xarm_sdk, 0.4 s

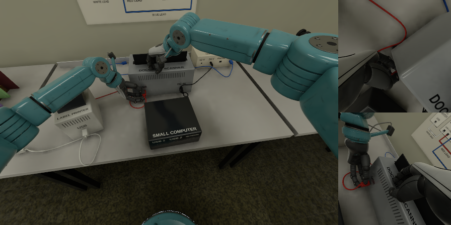R 669 46 151, 6 5 -100, 74 67 8, 23, tips 18 51 120, 21 88 125, 4 89 125. L 653 115 55, 27 -88 -39, 4 -39 92, 3, tips 19 -55 117, 27 -74 125, 2 -72 123. Base. Head 0 52. Camera 189 0 494, 62 0 -79, 0 -100 0
right.set_servo_cartesian([668.8, 46.2, 151.1, 175.6, 0.3, 132.4])
right.set_gripper_position(200)
right.move_thumb(17.7, 50.6, 120.0)
right.move_index(20.8, 87.9, 125.4)
right.move_middle(3.8, 88.6, 125.1)
left.set_servo_cartesian([652.8, 114.6, 55.2, 112.8, -3.9, 15.4])
left.set_gripper_position(27)
left.move_thumb(19.0, -54.9, 117.1)
left.move_index(26.8, -73.9, 125.5)
left.move_middle(1.9, -71.9, 123.3)
base.move(0.0, 0.0, 0.0)
head.move(0.0, 52.0)

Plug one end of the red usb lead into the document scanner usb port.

right.set_servo_cartesian([669.4, 45.5, 142.3, 176.9, 0.0, 132.3])
right.set_gripper_position(220)
right.move_thumb(17.9, 50.5, 119.7)
right.move_index(21.2, 87.6, 125.6)
right.move_middle(4.9, 92.8, 126.8)
left.set_servo_cartesian([660.7, 116.2, 55.6, 113.3, -2.1, 15.4])
left.set_gripper_position(0)
left.move_thumb(22.3, -74.2, 104.4)
left.move_index(24.0, -57.6, 121.5)
left.move_middle(3.9, -57.5, 117.9)
base.move(0.2, 0.1, 0.0)
